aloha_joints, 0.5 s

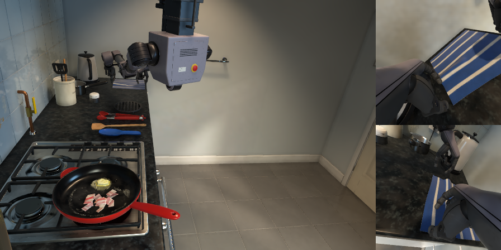R joints 33 -4 88 23 -96 -31, 595 -156 49, -10 7 -99, 74 67 -3, 26, tips 15 18 124, 23 74 125, 5 44 74, -11 40 66, -27 37 60. L joints 55 -17 44 5 -67 -25, 717 36 57, -1 1 -100, -81 58 1, 26, tips 15 -18 124, 23 -74 125, 5 -44 74, -11 -40 67, -27 -37 60. Torso joints 656. Base. Camera -1137 962 695, 65 -63 -43, -66 -75 10
[0.962, -0.301, 0.772, 0.084, -1.173, -0.433, 0.27, 0.015, -0.018, 0.124, 0.023, -0.074, 0.125, 0.005, -0.044, 0.074, -0.011, -0.040, 0.067, -0.027, -0.037, 0.060, 0.575, -0.075, 1.540, 0.401, -1.677, -0.535, 0.27, 0.015, 0.018, 0.124, 0.023, 0.074, 0.125, 0.005, 0.044, 0.074, -0.011, 0.040, 0.066, -0.027, 0.037, 0.060, 0.656, 0.000, 0.000, 0.000]

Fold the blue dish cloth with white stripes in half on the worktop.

[1.002, -0.302, 0.563, 0.101, -0.992, -0.445, 0.27, 0.015, -0.018, 0.124, 0.023, -0.075, 0.125, 0.005, -0.043, 0.074, -0.011, -0.040, 0.067, -0.027, -0.038, 0.060, 0.548, -0.084, 1.471, 0.390, -1.584, -0.594, 0.27, 0.015, 0.018, 0.124, 0.023, 0.075, 0.125, 0.005, 0.043, 0.074, -0.011, 0.040, 0.066, -0.027, 0.038, 0.060, 0.656, 0.000, 0.000, 0.000]
